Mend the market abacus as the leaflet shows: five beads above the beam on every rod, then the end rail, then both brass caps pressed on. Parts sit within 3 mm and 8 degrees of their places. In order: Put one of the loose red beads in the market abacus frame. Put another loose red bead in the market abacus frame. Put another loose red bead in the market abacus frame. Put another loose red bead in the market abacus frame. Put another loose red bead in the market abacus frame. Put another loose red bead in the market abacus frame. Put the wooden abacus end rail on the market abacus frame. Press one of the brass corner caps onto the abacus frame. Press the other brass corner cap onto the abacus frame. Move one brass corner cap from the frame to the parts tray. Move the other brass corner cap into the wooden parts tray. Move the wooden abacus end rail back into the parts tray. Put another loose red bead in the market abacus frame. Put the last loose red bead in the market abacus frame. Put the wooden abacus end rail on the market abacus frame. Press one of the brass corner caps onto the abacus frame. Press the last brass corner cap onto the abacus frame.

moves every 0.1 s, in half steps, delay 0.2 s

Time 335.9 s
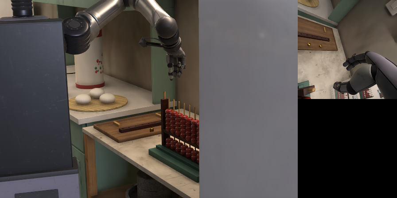C515 R516590672500600500539501592040t513513605i520565605m506566605r492534555e475521709

R470514593500462500500
R469516591500460500500
R466518590500460500500
R466522590500460500500
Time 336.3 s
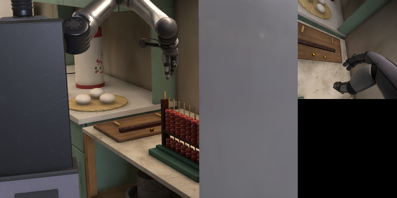C515 R511592686500600500519500598040t513513605i520565605m506566605r492534555e466520715

R467528588500460500500
R469534587500460500500
R470538584503462501500
R470542579502462499500
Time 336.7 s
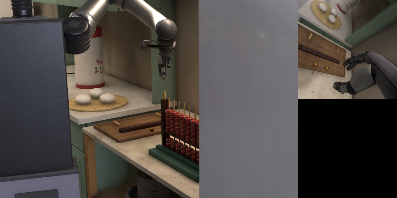C515 R507596701500600499497501600040t513513605i520565605m506566605r492534555e458520719

R471548574502462499500
R470556568500460500500
R471564565500460500500
R472568562500462500500
